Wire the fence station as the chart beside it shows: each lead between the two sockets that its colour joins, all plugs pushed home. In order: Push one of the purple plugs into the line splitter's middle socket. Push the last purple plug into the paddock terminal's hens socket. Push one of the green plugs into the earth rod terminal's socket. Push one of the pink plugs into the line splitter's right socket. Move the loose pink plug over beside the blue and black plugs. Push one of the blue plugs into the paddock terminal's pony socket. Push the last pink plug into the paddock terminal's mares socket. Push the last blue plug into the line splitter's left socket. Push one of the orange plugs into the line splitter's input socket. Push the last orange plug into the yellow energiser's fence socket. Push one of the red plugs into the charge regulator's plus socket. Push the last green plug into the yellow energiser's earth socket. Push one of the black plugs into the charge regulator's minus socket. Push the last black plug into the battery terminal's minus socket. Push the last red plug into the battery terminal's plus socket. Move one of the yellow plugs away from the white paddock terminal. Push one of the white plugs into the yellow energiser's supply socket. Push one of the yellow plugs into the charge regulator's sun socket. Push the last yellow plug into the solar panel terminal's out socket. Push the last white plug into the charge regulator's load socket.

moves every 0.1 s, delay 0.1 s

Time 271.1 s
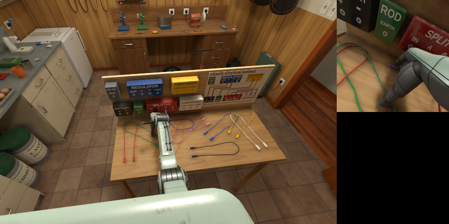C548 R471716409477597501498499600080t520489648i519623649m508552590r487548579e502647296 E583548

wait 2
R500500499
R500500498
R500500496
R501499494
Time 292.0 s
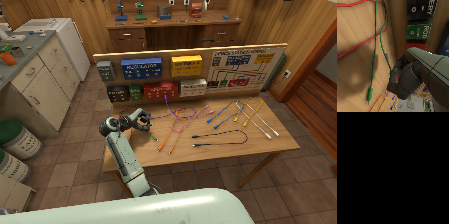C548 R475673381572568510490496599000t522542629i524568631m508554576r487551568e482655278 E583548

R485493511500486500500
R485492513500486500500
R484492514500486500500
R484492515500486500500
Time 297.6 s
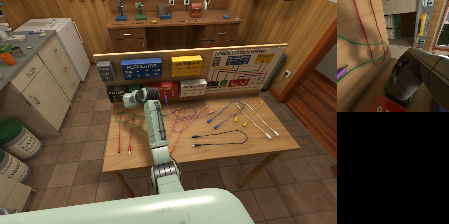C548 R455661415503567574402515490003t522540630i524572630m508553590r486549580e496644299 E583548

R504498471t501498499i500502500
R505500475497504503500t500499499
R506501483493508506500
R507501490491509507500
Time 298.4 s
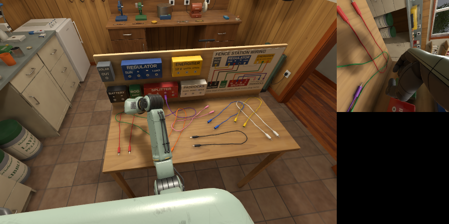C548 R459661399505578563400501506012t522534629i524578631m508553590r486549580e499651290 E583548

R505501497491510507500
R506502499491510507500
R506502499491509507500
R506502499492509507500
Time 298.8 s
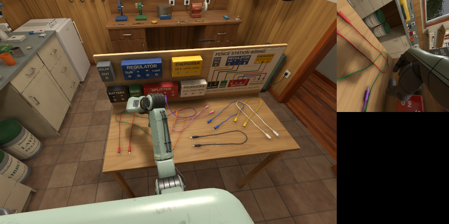C548 R461663397504586551403492522012t522534629i524578631m508553590r486549580e500651291 E583548

R506501499492510507500
R506502499491510507500
R505502499491510507500
R505502500492509507500
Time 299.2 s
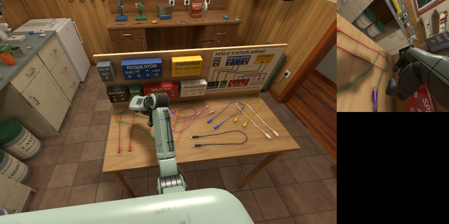C548 R464664395501592539408485537012t522534629i524578631m508553590r486549580e502651291 E583548

R506502500492509507500
R506502500491510507500
R506502500491510507500
R506502500492510507500
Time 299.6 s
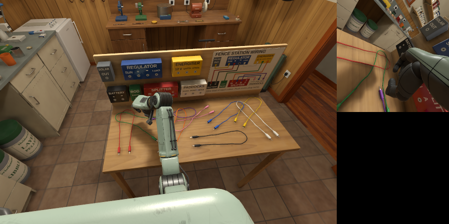C548 R465665394495596526417482553012t522534629i524578631m508553590r486549580e503650292 E583548

R506503499492510507500
R506503499491509507500
R506503500491509507500
R506503500492510507500
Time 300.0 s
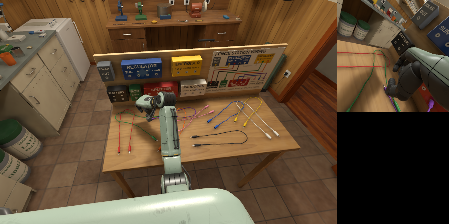C548 R467666393487598515428481567012t522534629i524578631m508553590r486549580e505650293 E583548

R507504500492510507500
R507504499491509507500
R506504500491509507500
R507505500492510507500
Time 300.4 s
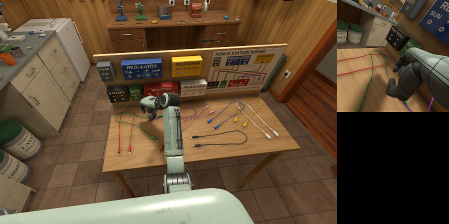C548 R469667392478597504441483579012t522534629i524578631m508553590r486549580e507650293 E583548

R507505500492510507500
R507506500491510507500
R507506500491510507500
R507508500492509507500
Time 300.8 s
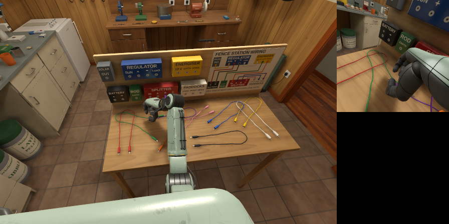C548 R471669392467594496456488589012t522534629i524578631m508553590r486549580e509650293 E583548

R507509500492509507500
R507513500492509506500
R506518500492509505500
R503519506495506504500
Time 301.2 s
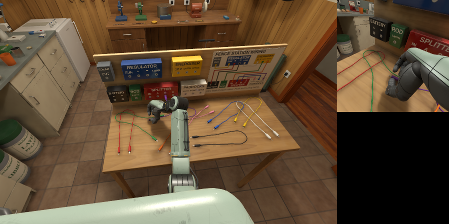C548 R473673392456589490470496595012t522534629i524578631m508553590r486549580e511651292 E583548

R500519514
R498515517
R498511515
R499508510
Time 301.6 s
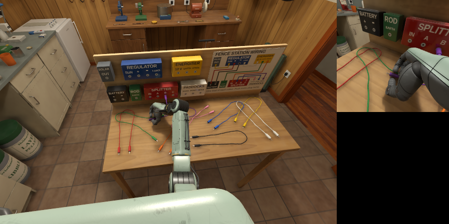C548 R473681396452587488475500597012t522534629i524578631m508553590r486549580e512649294 E583548

R499504505
R499501502
hold
hold
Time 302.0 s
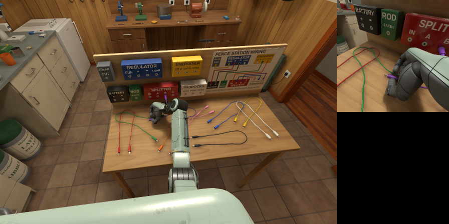C548 R473683400452587488475499597012t522534629i524578631m508553590r486549580e511647296 E583548

R500501500
R500502500
R500504500
R500505500500499500500
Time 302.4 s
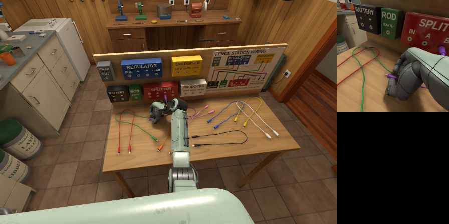C548 R473684400452587488475499597012t522534629i524578631m508553590r486549580e511648296 E583548

R501507500
R502507500500499499500
R502505496
R503501492
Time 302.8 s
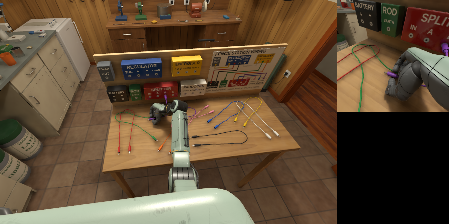C548 R474687400453587487473500596012t522534629i524578631m508553590r486549580e512647296 E583548

R503501490
R503502490
R503502491
R503503491r501499500
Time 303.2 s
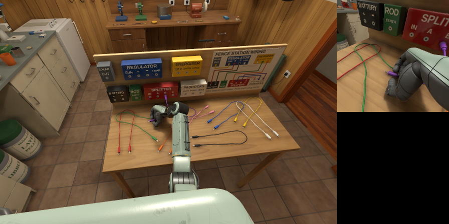C548 R475687396454588488473499596012t522534629i524578631m508553590r486549580e512650293 E583548

R503504493
R502504494
R502504495
R502505497
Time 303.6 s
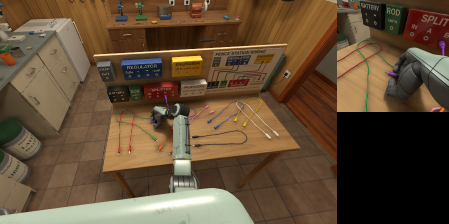C548 R476687393454588489473498596012t522534629i524578631m508553590r487548580e512652291 E583548

hold
hold
Rr500501499
hold
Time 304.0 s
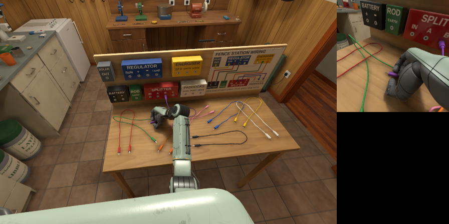C548 R476687393454588489473498596012t522534629i524578631m508553590r487548580e512652290 E583548

hold
hold
Rr500500501
hold
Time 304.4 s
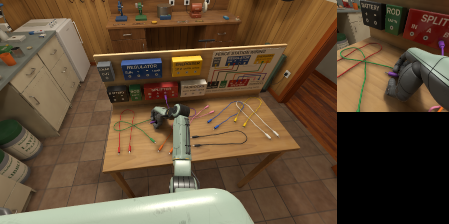C548 R476687393454588489473498596012t522534629i524578631m508553590r487549579e512652290 E583548

hold
hold
hold
hold
R500504499499500500500
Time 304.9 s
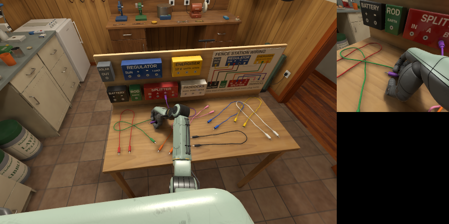C548 R476687393454588489473498596012t522534629i524578631m508553590r487548580e512652290 E583548

R500504499499500498500
R500503499500499497500
R500503499501499495500
R500502500501499494500
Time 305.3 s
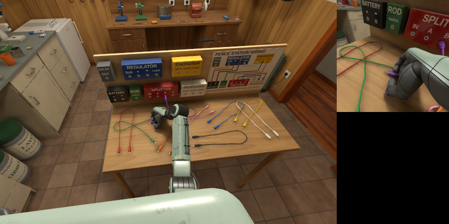C548 R476687393457590489472498596012t522534629i524578631m508553590r487548580e512652290 E583548

R499501500501499493500
R499501500502498492500
R500500500503498491500
R500499500503499492500
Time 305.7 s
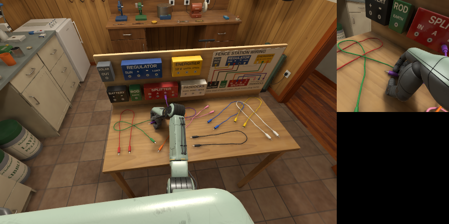C548 R476688393468594491470499595012t522534629i524578631m508553590r487549580e510652289 E583548

R500499499502499493500
R500500499502499493500
R499500500502499495500
R499501500501499496500
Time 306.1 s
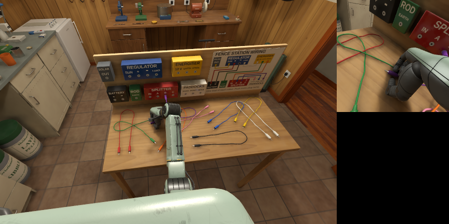C548 R477688393479598494468499595012t522534629i524578631m508553590r487549580e507653289 E583548

R500501500501499497500
R500500500
R500500500500500499500
hold
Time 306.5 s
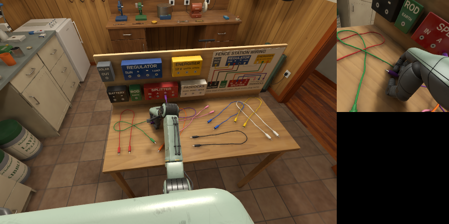C548 R477689393483598495467499594012t522534629i524578631m508553590r487549580e507653289 E583548

hold
hold
hold
R500499499
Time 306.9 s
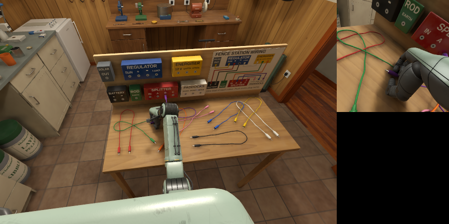C548 R477689393484599495467499595012t522534629i524578631m508553590r487549580e507653289 E583548

R500498499
R500497498
R501497497
R503498494
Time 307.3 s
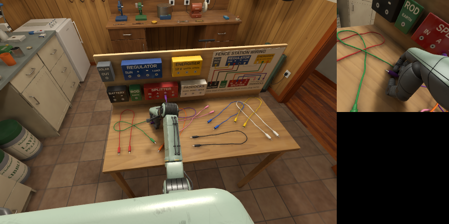C548 R477688393484599495467499595012t522534629i524578631m508553590r487549580e507653288 E583548

R504500492
R504500490
R504499490
R504500490
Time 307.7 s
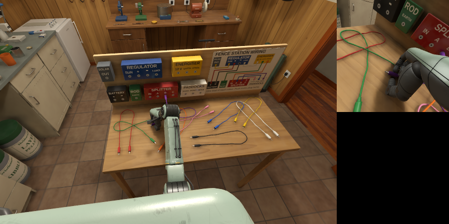C548 R479688389484599495467499595012t522534629i524578631m508553590r487549580e507655286 E583548

R504500490
R504500491
R503501492
R502500494
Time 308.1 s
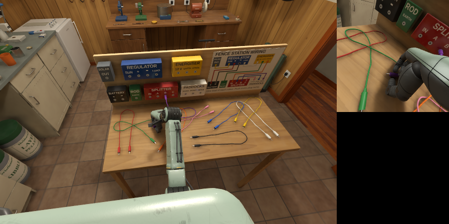C548 R480688385484599495467499595012t522534629i524578631m508553590r487549580e508657282 E583548

R502500495
R502500496
hold
R500500499
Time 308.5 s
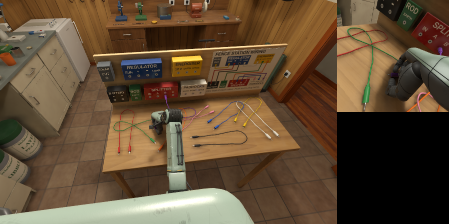C548 R481688383484599495467499595012t522534629i524578631m508553590r487549580e508658280 E583548

hold
hold
hold
hold
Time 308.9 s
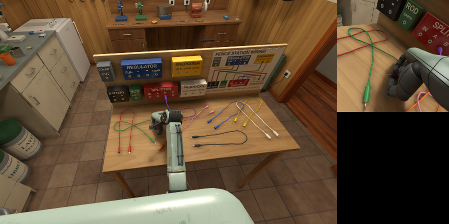C548 R481688382484599495467499595012t522534629i524578631m508553590r487549580e508658280 E583548

R500500500500499500500
R500500501500498501500
R500499501500497501500
R501499501499495501500
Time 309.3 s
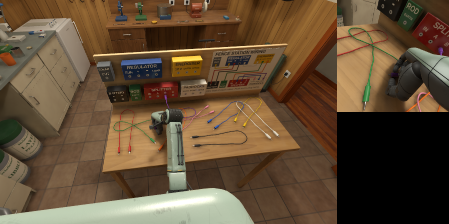C548 R481688383483598495466499594012t522534629i524578631m508553590r487549580e508658280 E583548

R501499502499493502500
R500499503499492502500
R501499503499492502500
R501500503498491503500
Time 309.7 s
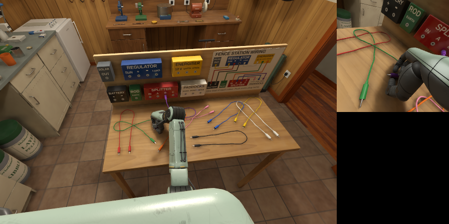C548 R481687383482598492457500590012t522534629i524578631m508553590r487549580e510656284 E583548

R501499504498491503500
R501499504499491502500
R501499504499491502500
R501499503498491503500
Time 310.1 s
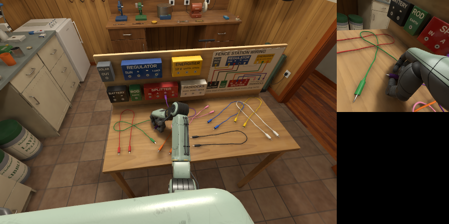C548 R482687384480597487445500583012t522534629i524578631m508553590r487549580e512653289 E583548

R501498503498491503500
R501499503499491502500
R500499502499492502500
R500499502499493502500
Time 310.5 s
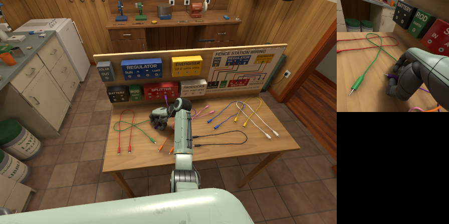C548 R482687385478596482434499575012t522534629i524578631m508553590r487549580e513648295 E583548

R500499502499494502500
R501499502499496501500
R501500501499497501500
hold
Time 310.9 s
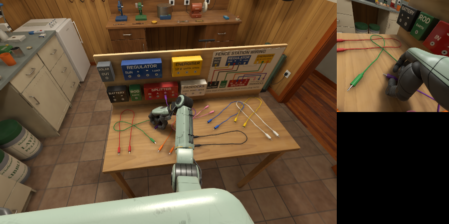C548 R483686386478595478427499568012t522534629i524578631m508553590r487549580e514645300 E583548

hold
hold
R500503500500499500500
R500506501499498501500
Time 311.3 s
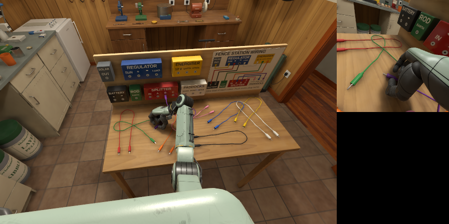C548 R483686386478595478426498567012t522534629i524578631m508553590r487549580e515644300 E583548

R500508501498499501500
R500507501498499501500
R500504500
hold
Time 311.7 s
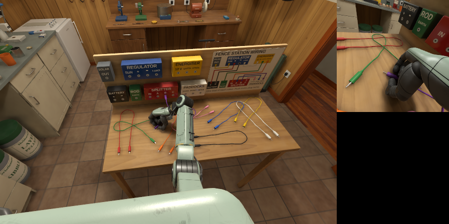C548 R483689387477594475425499566012t522534628i524578630m508553590r487549580e515642302 E583548

Rt500500501
hold
Rt500501501i500499500
Rt499505500i500495500
hold
Ri500495500
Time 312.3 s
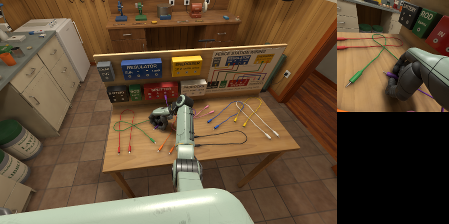C548 R483689387477594475424499565010t523535628i524576630m508553590r487549580e515642303 E583548

Ri501495500
hold
Rt500502501i501495500
Rt500502501i500495500
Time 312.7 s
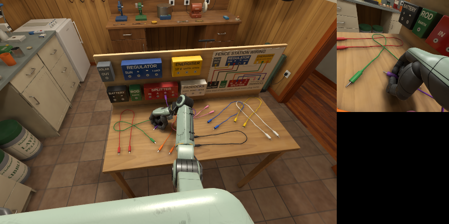C548 R483689387477594475424499565003t523539628i525570630m508553590r487549580e515642303 E583548

Rt500498501i499500500
Rt500501500i500499499m500500499r500500499
Rt500503499i501497498m500499496r500500496
Rt500504499
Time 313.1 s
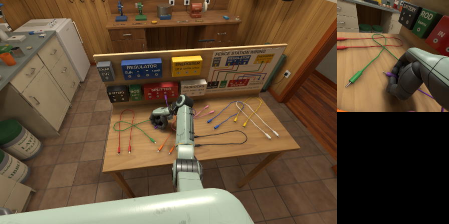C548 R483689387477594475424499565002t523539628i524568630m508553590r487549580e515642303 E583548

Rt500505499i501495498m500500496r500500496
Rm500500496r500500497
Rm500500496r500500497
Rm500500496r500500497
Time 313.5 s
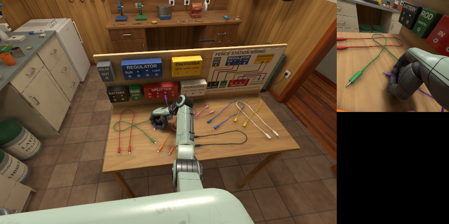C548 R483689387477594475424499565000t523540628i525567630m508552584r487549575e515642303 E583548

Rm500500496r500501497
R500500500
R499497500m500500497r500501497
R499493500m500501497r500501497
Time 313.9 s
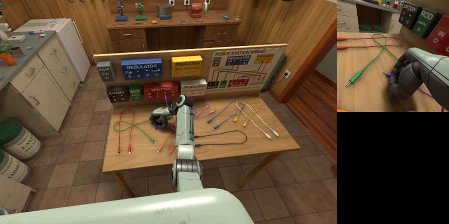C548 R483689387477594475424499565000t523540628i525567630m508552579r487549571e515642303 E583548

R500491500t500502499i500498499
R500489500m500501501r500501501
R500489500m500500503r500500503
R500493500m500500504
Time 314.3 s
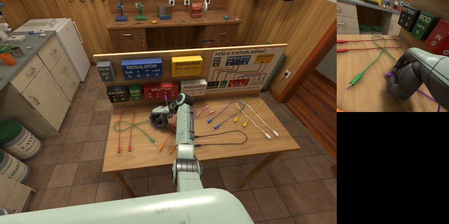C548 R483685387477594475424499566001t522540628i525567630m508553577r487551568e515642303 E583548

Rr500499502
hold
hold
R502498499500501500500
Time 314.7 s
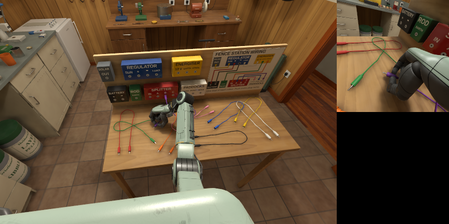C548 R483684387477594475424499565001t522540628i525567630m508553581r487550572e515642303 E583548

R503496498500503500500
R505495496500505499500
R507494495500507499500
R510492494500510499500m500500501r500500501
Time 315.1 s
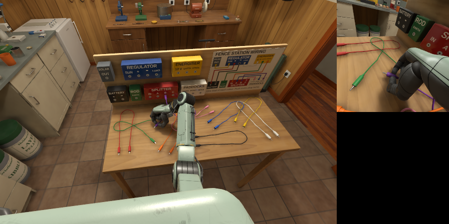C548 R484682386476594476428499570001t522540628i525567630m508553581r487550572e515643301 E583548

R513490493500513498500t501503499
R515489494499514498500i501497499m500500499r500500499
R516490495499513498500t501504499m500500497r500501498
R517491497499513498500i501496498m500500497r500501497
